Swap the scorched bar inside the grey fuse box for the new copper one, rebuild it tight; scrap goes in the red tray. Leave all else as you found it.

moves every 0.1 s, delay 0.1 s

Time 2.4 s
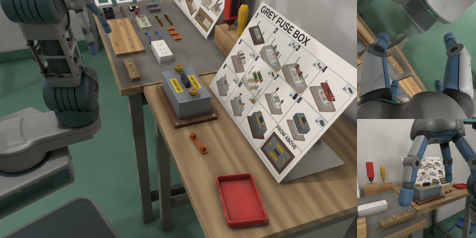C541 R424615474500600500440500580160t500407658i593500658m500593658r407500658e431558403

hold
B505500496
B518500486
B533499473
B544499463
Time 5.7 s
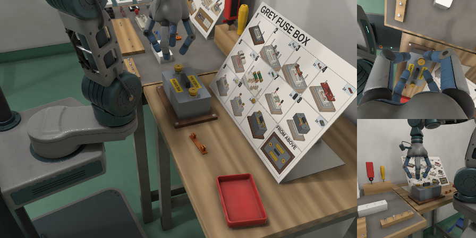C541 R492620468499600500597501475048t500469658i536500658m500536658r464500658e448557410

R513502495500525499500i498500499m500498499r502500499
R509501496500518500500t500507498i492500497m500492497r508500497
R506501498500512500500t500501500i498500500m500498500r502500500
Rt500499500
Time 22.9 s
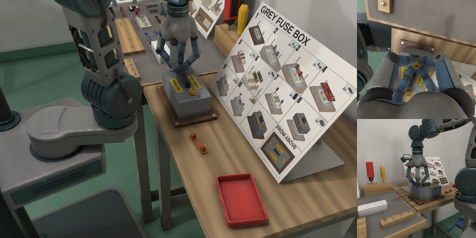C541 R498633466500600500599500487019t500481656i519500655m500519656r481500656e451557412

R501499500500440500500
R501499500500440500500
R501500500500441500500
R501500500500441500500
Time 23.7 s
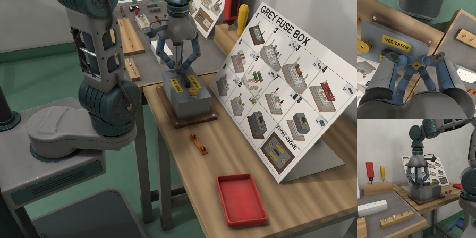C541 R497633466500600500486500599019t500481656i519500656m500519656r481500656e455556409

R501500500500441500500
R501500501500441500500
R500499500500441499500
R500499500500440499500
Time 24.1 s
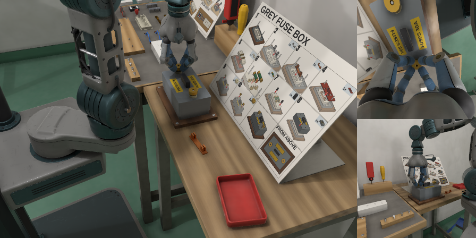C541 R497633466500600500422500562019t500481656i519500656m500519656r481500656e456556409

R501499500500440500500
R501500500500441500500
R501500500500445500500
R500499500500465500500
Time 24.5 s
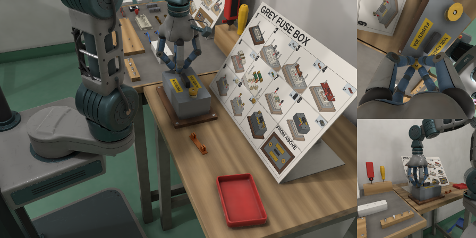C541 R497633466500600500402500480019t500481655i519500656m500519656r481500656e457556408

R501500500500486500500
hold
hold
R501497500500505500500t500506497i490500495m500489494r511500494
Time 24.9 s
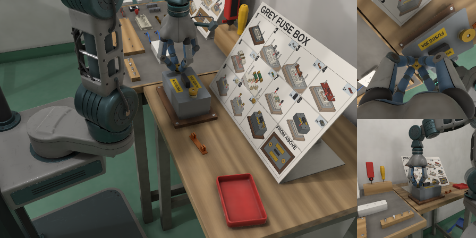C541 R497633466500600500413500450019t500481655i519500656m500519656r481500656e457556408

R501494500500512500500t500502499i497500498m500496498r504500498
R501493500501531500500t500499500i501500500m500501500r499500500
R500493500501550499500t500498500i502500500m500501500r499500500
R500498500500559500500r497500501
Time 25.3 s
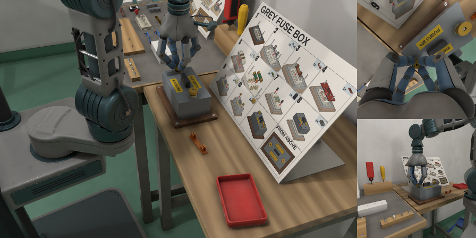C541 R498631466500600500405500469017t500482655i518500655m500518656r482500655e456556408

R500500500499561501500t500497501i504500501m500504501r496500501e502501501
R500500500500561501500t500497502i504500502m500504501r496500501
R500500500500561500500t500497502r496500501
R500500501500561500500t500497501
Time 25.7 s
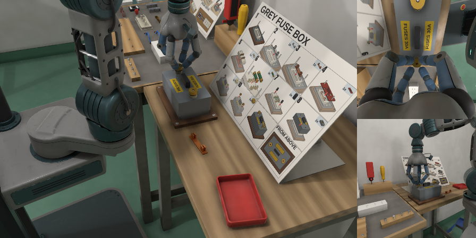C541 R498630466500600500422500562026t500478657i522500656m500522657r478500657e456556408

R500500500500561500500i502500501m500502501
R500500499500560500500
R500500500500560500500
R500500500500561501500
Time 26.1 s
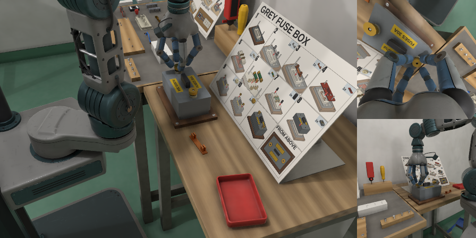C541 R498630466501600500499500600030t500476657i524500657m500524657r476500657e454556409

R500500500500561501500
R500500500500561500500
R500500500500561500500
R500500500500560500500e498500502
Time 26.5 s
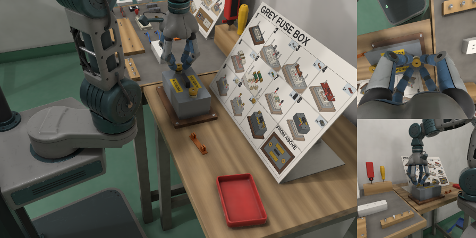C541 R498631466500600500569500572030t500475657i524500658m500524658r476500657e453557410

R500500500500560500500
R500500500500561500500
R499500500500561500500
R500500500500560500500
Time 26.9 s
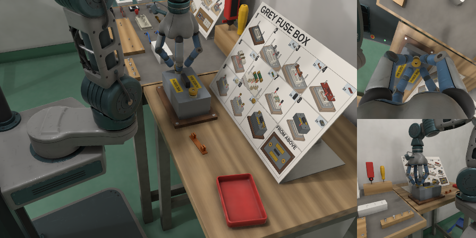C541 R498631466500600500600500492030t500475657i524500658m500524658r476500657e451557412

R500500500500560500500
R500500500500561500500
R500500500500561500500e493501506
R500501500500561500500
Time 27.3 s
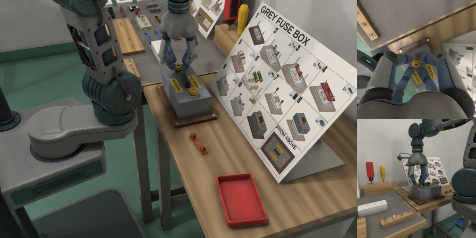C541 R498631466500600500547500412030t500475657i524500658m500524658r476500657e447557415

R500503500500561500500
R500504501500560499500
R500505500500556499500
R500503500500536500500
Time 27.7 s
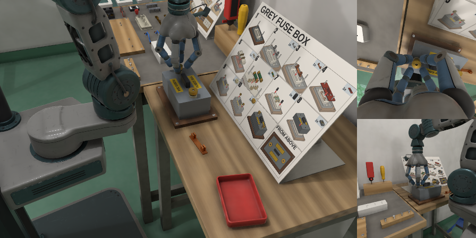C541 R498632466500600501462501407030t500475657i524500658m500524658r476500657e443558420

R500501500500514500500
hold
hold
Rt500504500i495500500m500495500r504500500
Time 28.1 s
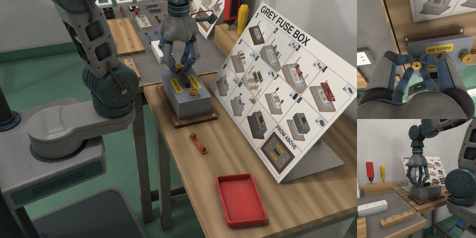C541 R498632466500600501443501418030t500475657i524500658m500524658r476500657e442558420

R500501500500497500500
R500501500499488500500t500504500e505499496
R500500500499476500500t500500499i497500498m500497498r502500499
R500500500500461500500t500503498i492500496m500491495r507500496
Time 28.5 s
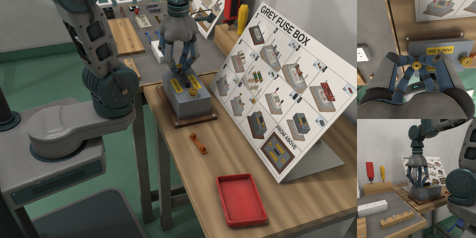C541 R498633466500600500458500409023t500479657i520500658m500521658r479500657e444558419

R500500500500448501500t500507496i486500493m500485492r514500493
R500500500500442500500t500509496i484500492m500483491r516500492
R501499500500441500500i485500492
R501499500501441500500
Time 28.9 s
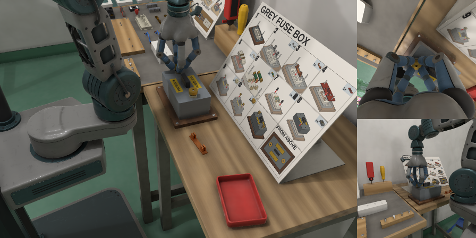C541 R498633466500600500526500403019t500481655i518500656m500519656r480500656e446557417

R501499500500441500500e510498490
R501499500500441500500
R501499500500441501500
R501499500500441501500
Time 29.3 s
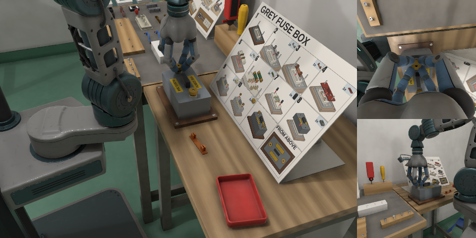C541 R498633466500600500590500457019t500481656i518500656m500519656r480500656e450557413

R501499500500441500500
R501499500500441500500
R501499500500441500500
R501499500500441500500
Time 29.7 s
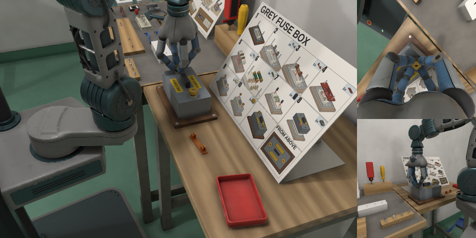C541 R497633466500600499592500540019t500481656i518500656m500519656r481500656e453556411

R501499500500441500500
R501499500500441500500
R501499500500441500500
R501499500500441500500
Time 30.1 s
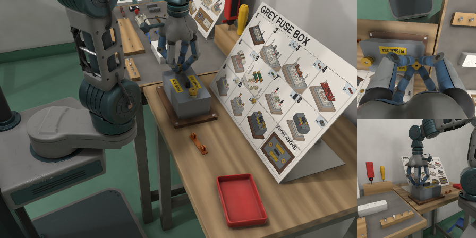C541 R497633466500600500529500596019t500481656i519500656m500519656r481500656e454556410

R501499500500441500500
R502499500500441500500
R502499501500441500500
R501499501500441500500
